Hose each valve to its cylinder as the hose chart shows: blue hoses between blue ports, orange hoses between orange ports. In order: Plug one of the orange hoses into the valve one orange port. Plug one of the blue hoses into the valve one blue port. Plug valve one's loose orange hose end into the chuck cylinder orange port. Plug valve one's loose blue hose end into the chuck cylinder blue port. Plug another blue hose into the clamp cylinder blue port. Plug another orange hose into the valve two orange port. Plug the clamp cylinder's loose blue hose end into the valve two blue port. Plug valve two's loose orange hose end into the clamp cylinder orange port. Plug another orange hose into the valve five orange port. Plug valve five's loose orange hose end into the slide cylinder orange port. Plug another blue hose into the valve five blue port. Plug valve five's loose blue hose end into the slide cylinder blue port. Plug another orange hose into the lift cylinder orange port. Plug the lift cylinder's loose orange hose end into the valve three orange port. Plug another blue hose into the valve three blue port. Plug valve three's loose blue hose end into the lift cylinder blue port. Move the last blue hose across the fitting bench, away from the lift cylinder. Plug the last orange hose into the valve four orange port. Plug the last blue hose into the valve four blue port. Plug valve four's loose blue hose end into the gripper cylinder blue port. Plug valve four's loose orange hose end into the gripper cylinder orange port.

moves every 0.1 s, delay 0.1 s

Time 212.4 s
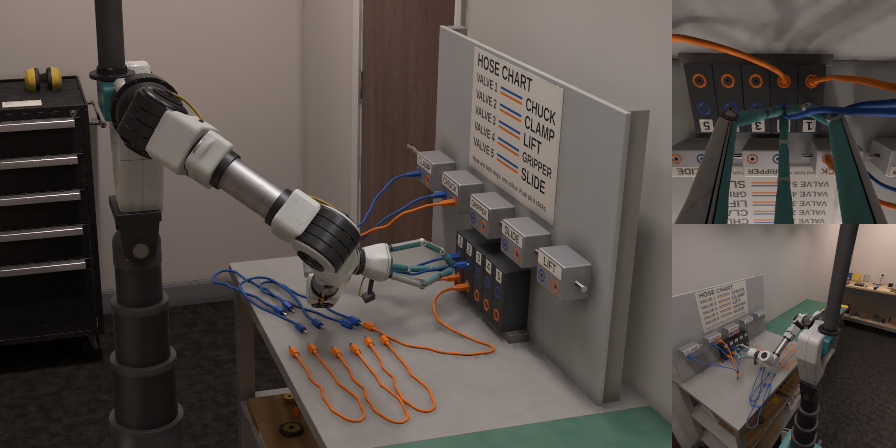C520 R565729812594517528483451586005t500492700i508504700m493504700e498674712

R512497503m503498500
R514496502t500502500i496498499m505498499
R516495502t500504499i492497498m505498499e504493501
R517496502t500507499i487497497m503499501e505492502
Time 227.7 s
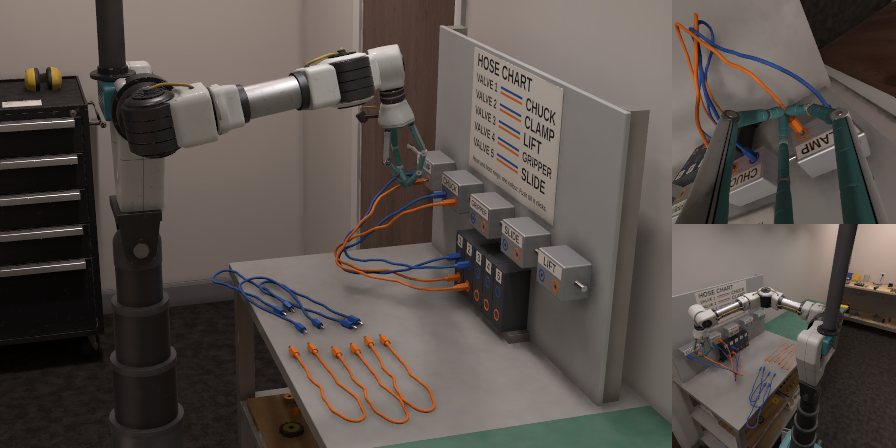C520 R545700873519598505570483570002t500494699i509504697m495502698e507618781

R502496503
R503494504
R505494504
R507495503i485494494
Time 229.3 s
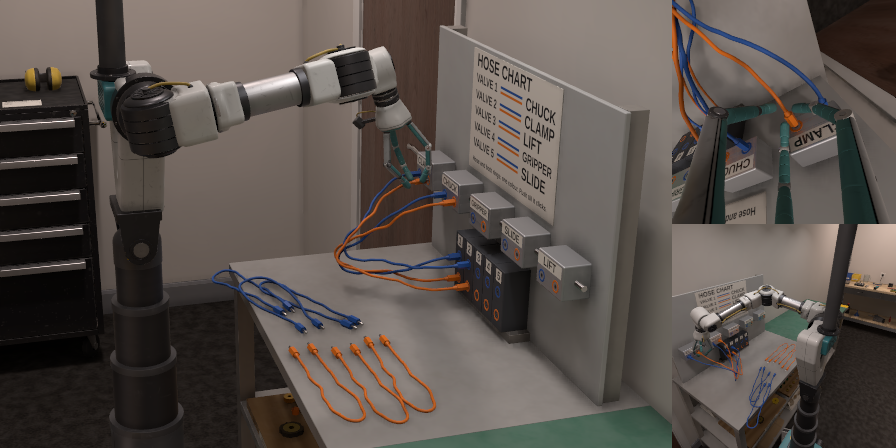C520 R549699874536593508560470574029t500480699i516512700m481513700e508615779

R487505499501488470500t500501500
R489506499501489470500
R490506499500490469500e497505511
R492506500499490468500e495509517
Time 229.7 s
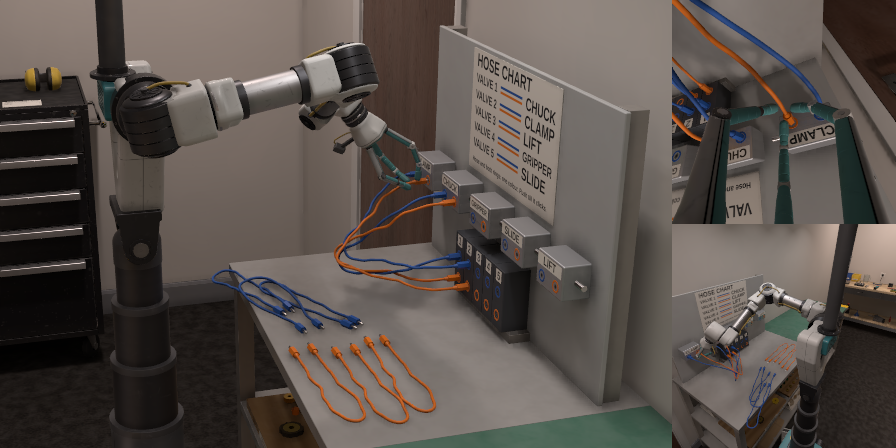C520 R547700874564575517535452580022t500483699i515509700m485509699e508614776

R493506500498491468500m501500500e495519520
R495507500498492468500e498534516
R496506500498494468500
R496507500498495468500e497555512
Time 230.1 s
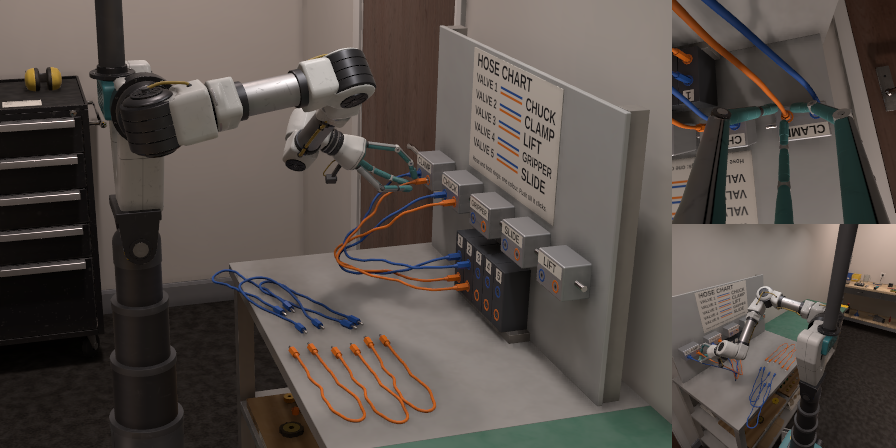C520 R546700875585547524506446584022t500483699i515509700m485509699e507619782

R496505501498496472500i500499499e498553505
R497505500498497479500e499549500
R498502499499499487500e498529501
hold
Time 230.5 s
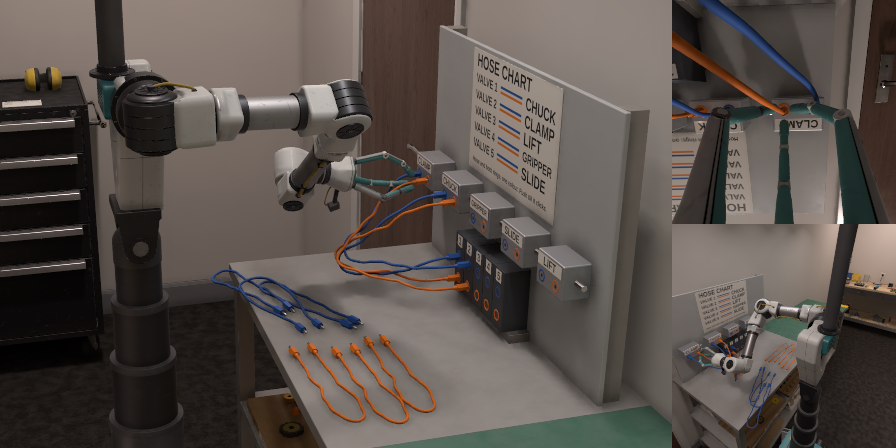C520 R546700875594518528484449585021t500483699i514509699m486509699e506636785

R499499500
hold
hold
Ri502499501
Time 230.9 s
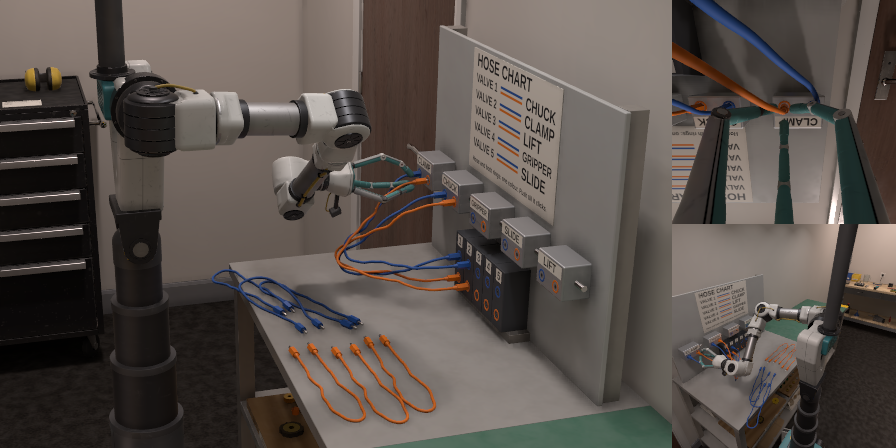C520 R546700875595512528482450585021t500483699i514509699m486509699e506639786

hold
R500500500
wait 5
Rt500508501i491495500m508495501
hold
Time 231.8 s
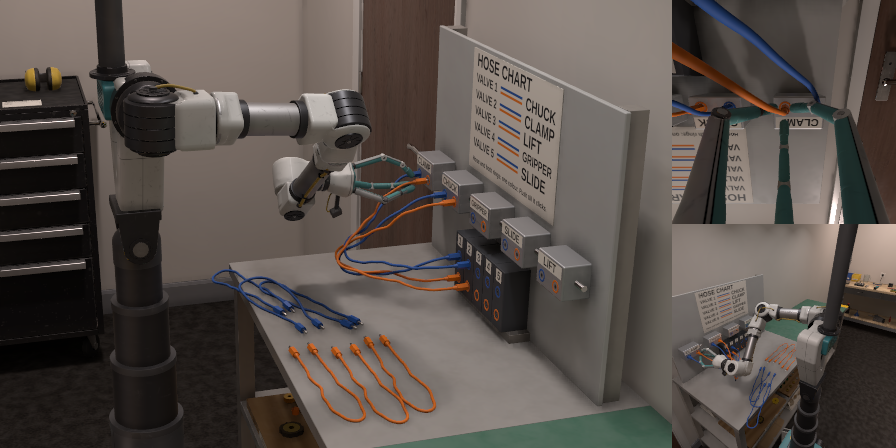C520 R546700874595513528482450585021t500483699i514508700m486509699e506639785

Rt500509500m507495500
R499499501m503498499
hold
hold
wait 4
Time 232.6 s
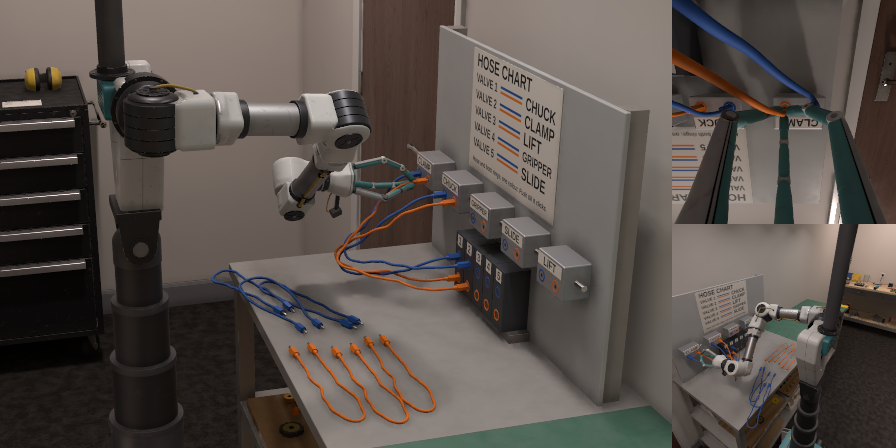C520 R546700874595513528482450585005t500491700i508505700m493504700e506639786

hold
R499498501
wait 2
R499499501
R500499502
R503499503500499499500e501506497
R507499504e502510494
R511499503e503511491
R513498503m503498499e503510491
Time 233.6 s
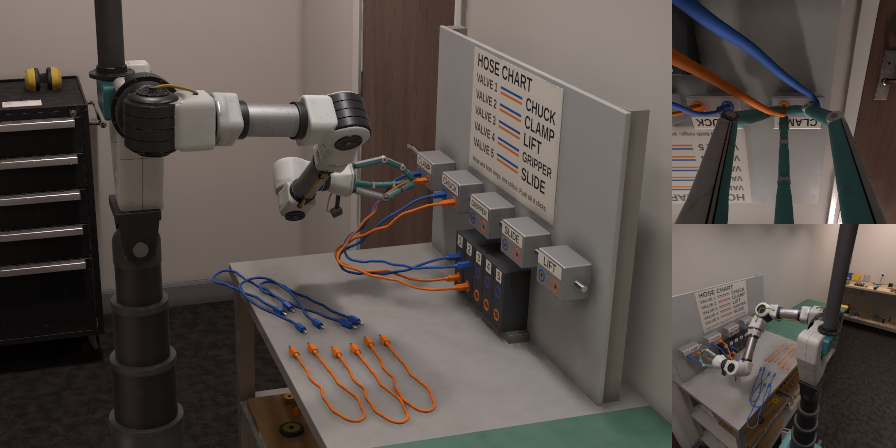C520 R547700875595512529481450585004t500491700i508505700m493504700e506640785

R514498502t500505498i495497498m503498500e503509491
R516499501t500508497i492496497e503509490
R518499501t500510496i488495496m502499502e503509489
R518499501t500513495i485495495m503498502e502507493
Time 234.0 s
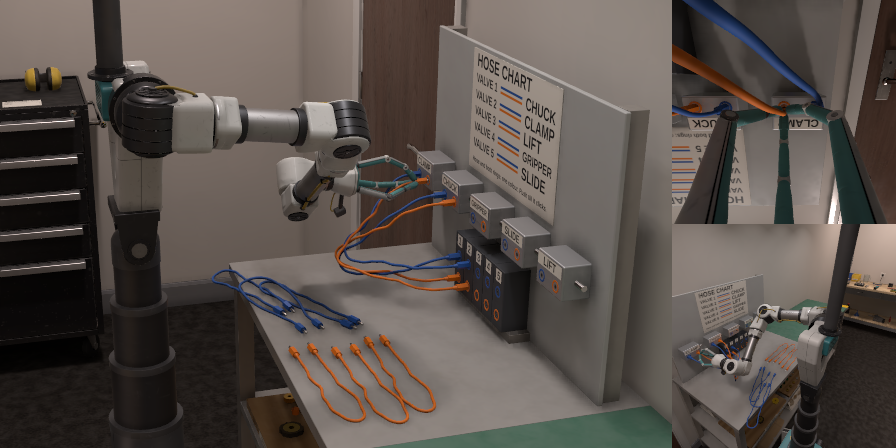C520 R548700875595512529480450584004t500491700i509504700m495503698e507644782

Rt500514495e501504496
hold
R514500501
hold
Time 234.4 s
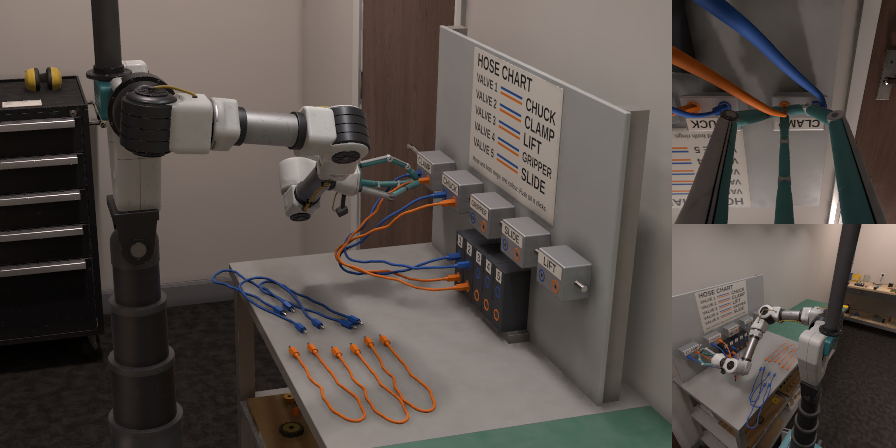C520 R549700875595512530480450584003t500493700i509505700m496504698e507646780

hold
R509501501e500505499
R503501501e500510496
R498501501e499514497
R494501501e498515498
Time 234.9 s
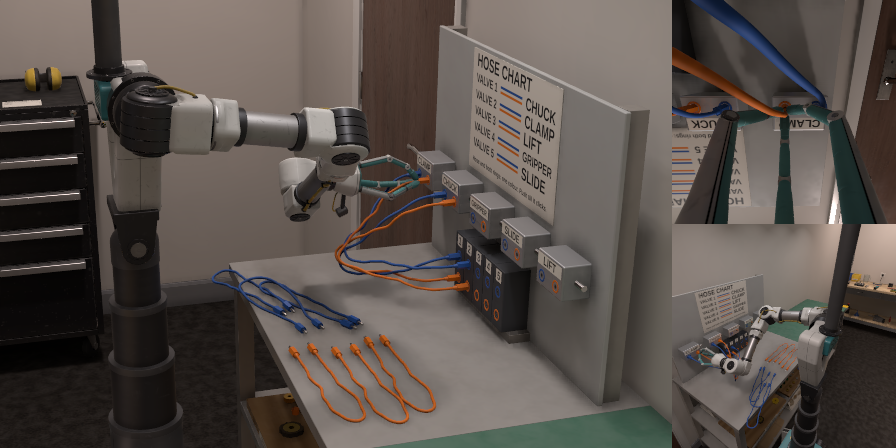C520 R549700875595512529480450584003t500493699i509506701m496504698e507647780

R493501501t500500501m498498501
Rt500499501i485493495m498496501
Rt500498501m498494499
Rt500501499i487494495m502493498
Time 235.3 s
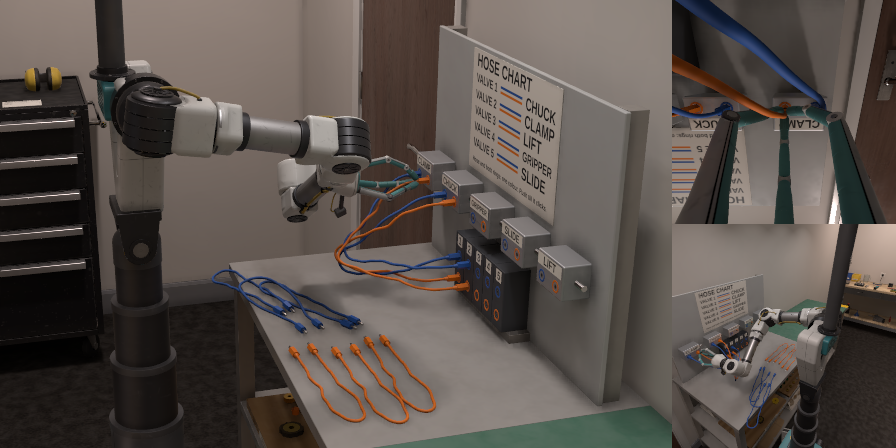C520 R548700875595512529481450585004t500492701i506506701m492504701e507650779

Rt500504497m507494496
Rt500507496i508505500m510496495
Rt500510496i506504499m513498495
Rt500512495i507503498m517498494
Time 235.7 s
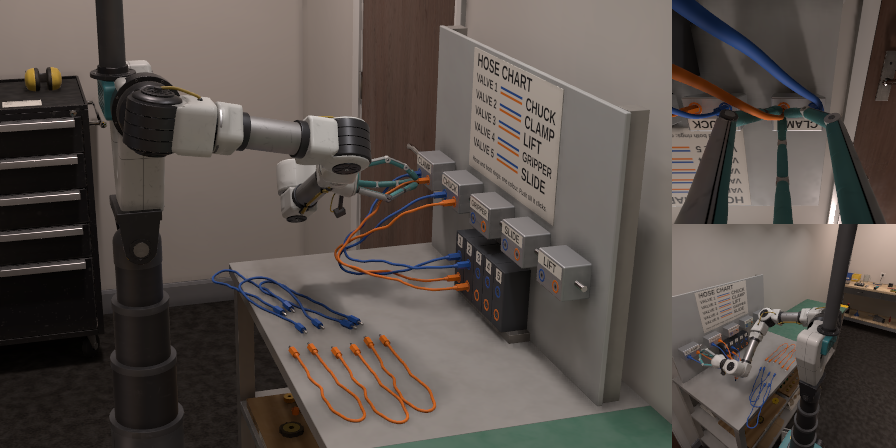C520 R548700876595512529481450585005t500491700i504506699m490503700e507650779

Rt500512497i509504500m517497494
Ri511506501
Rt500505501i511506502m513490494
R496500503t500500502m511486494
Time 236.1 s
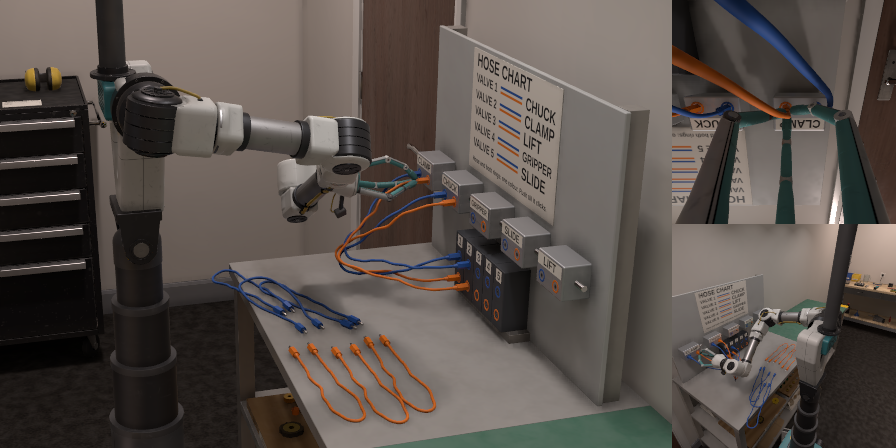C520 R549700875595512528481450585007t500498698i514512699m496508700e507650778

hold
hold
Rt500498499i503500500m496500501
Ri503499500
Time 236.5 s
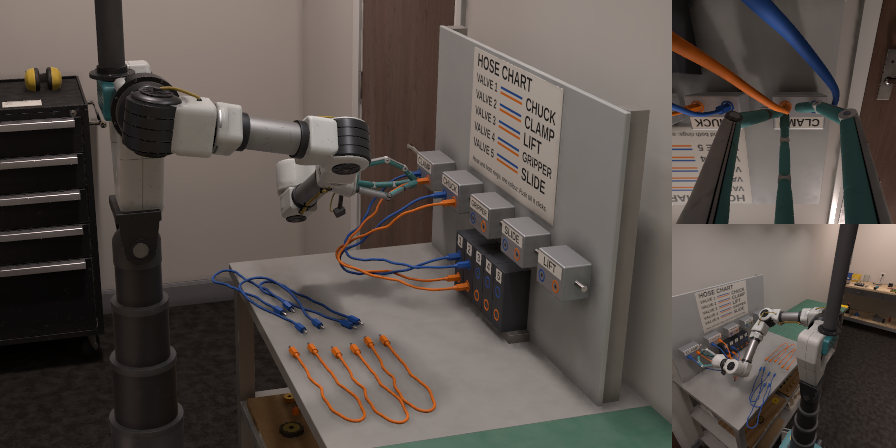C520 R548700875595511528481450585009t500495701i519515700m498503698e507650779

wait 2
Rm499501501
hold
R498498500499500500500m500502501
R497496499
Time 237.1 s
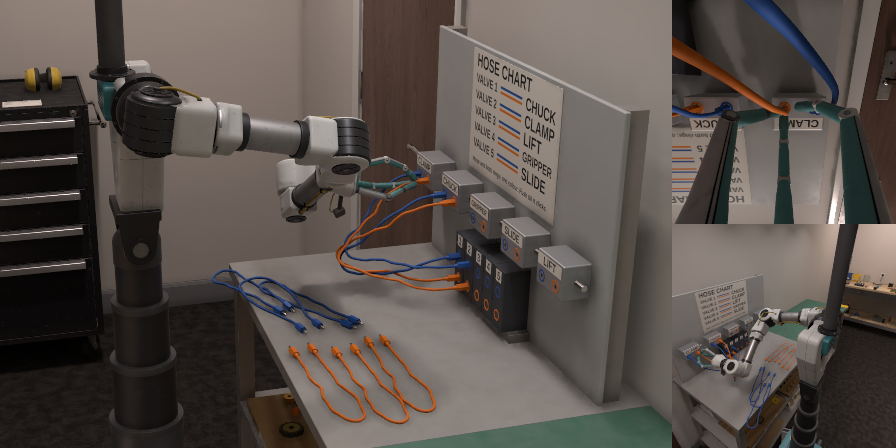C520 R548700875595512529481450585013t500493700i520514700m494504700e507651779

R495491497m501500500
R492485494500500501500
R488480488500500505500i502500500m500499499
R485478479499499511500
